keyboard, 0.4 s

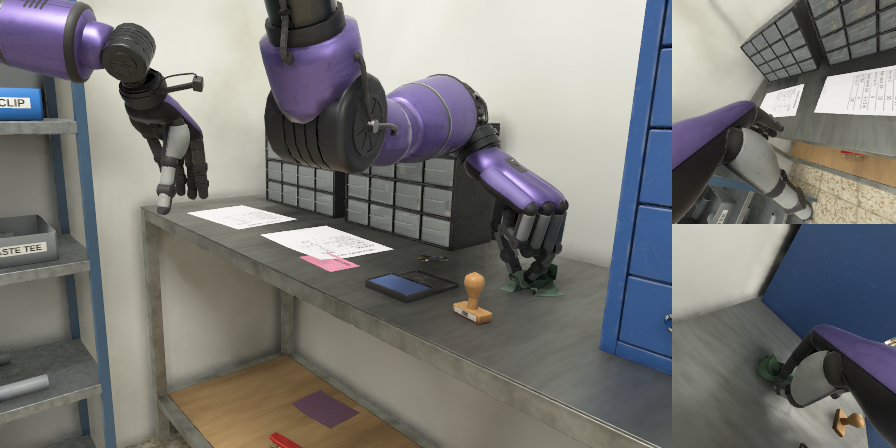R 362 299 947, -1 100 1, 75 1 -66, 0, tips 27 72 215, 28 98 217, 11 79 109, -18 76 98, -39 73 89. L -347 200 1160, 0 100 0, -11 0 -99, 168, tips 26 19 216, 37 -182 218, 7 -183 219, -22 -184 213, -49 -181 180. Camera 1207, 0 22 98, 100 -1 0

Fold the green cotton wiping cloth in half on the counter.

R> f6
